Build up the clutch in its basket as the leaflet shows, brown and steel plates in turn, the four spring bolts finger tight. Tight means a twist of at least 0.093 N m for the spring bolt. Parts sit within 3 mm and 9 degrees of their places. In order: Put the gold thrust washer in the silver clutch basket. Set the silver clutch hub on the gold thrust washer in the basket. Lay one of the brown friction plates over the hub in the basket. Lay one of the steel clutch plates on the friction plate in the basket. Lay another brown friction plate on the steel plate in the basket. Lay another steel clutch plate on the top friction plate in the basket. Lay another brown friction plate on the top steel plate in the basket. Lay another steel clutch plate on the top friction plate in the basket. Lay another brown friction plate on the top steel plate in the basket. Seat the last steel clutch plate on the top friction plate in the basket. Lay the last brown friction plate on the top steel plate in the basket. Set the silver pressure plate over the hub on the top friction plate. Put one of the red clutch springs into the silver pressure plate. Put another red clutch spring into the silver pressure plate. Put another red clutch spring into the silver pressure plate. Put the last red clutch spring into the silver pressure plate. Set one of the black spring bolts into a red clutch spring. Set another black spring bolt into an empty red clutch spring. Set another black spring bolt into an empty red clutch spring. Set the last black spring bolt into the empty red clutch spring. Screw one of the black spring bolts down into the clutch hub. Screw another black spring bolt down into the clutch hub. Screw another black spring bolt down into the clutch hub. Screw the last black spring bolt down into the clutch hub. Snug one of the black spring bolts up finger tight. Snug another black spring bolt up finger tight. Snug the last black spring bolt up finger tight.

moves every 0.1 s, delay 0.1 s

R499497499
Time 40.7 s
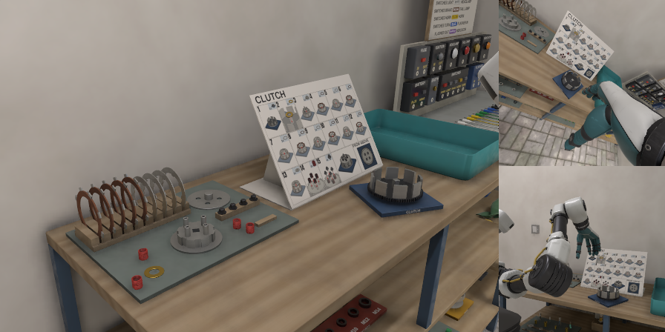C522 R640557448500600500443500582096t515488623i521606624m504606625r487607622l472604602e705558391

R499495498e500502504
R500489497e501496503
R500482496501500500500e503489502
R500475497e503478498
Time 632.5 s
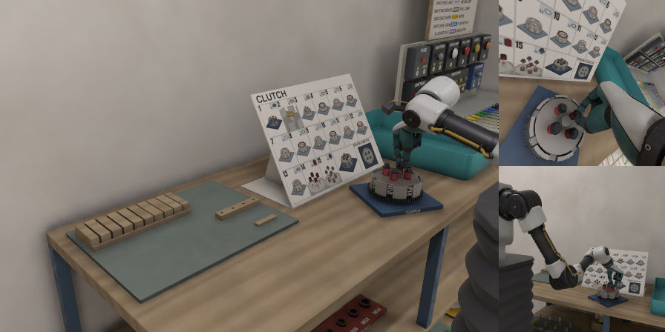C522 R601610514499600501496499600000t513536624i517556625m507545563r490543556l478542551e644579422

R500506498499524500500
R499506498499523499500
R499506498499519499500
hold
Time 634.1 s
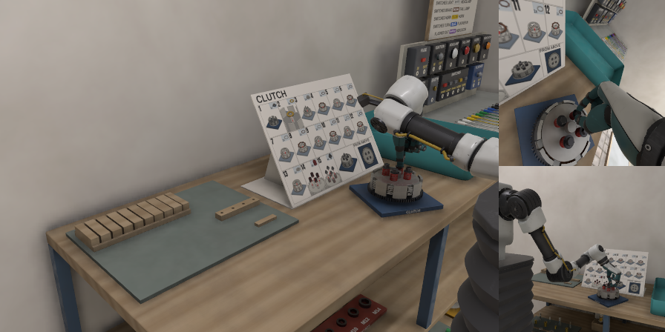C522 R601610514499600501558499581000t513536624i518556625m507545563r490543556l478542551e627577423

R499506498499513499500
Rt512523490
hold
hold
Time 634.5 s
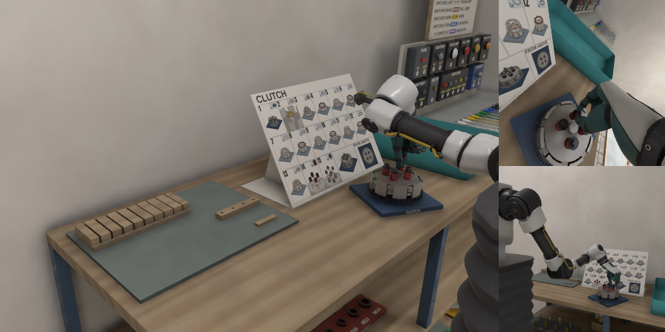C522 R601610514500600501569499572000t513536624i518557625m507545563r490543556l478542551e623575425

hold
R499505498499507500500
R499505498499514500500
R499505498499518500500
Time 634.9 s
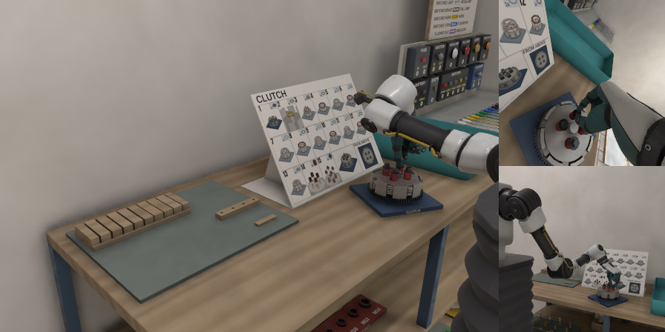C522 R602610513500600501573499568000t514536624i518557625m507545563r490543556l478542551e622575425

R499505498499518500500
R499505498499518500500
R499505497499517500500
R499505498499511500500
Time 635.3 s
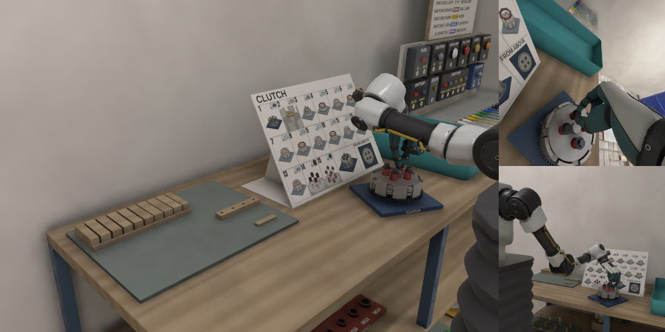C522 R602610513500600501587499549000t513536624i518557625m507545563r490543556l478542551e617571429

R499505498
hold
hold
hold
R499505498499506501500
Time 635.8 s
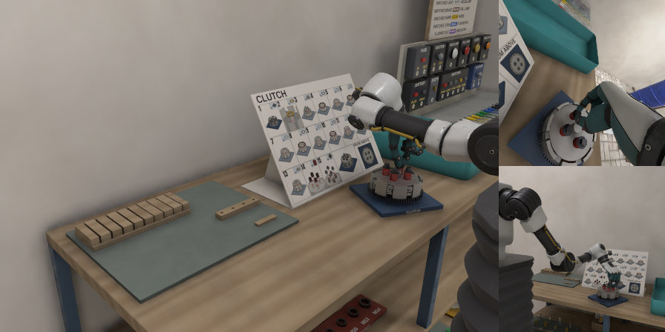C522 R602610513500600501590499543000t513536624i518557625m507545563r490543556l478542551e615569430

R499505498499512501500
R499505498499514500500
R499506498499514500500
R499506498499509500500
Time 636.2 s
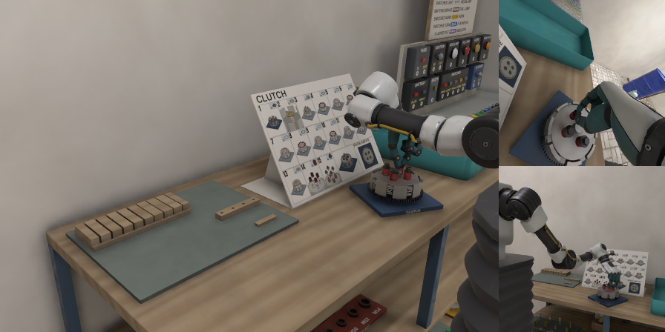C522 R602610513500600501595499530000t513536624i518556625m507545563r490543556l478542551e613566433

hold
hold
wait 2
R499506497499506500500
R499506497499511500500
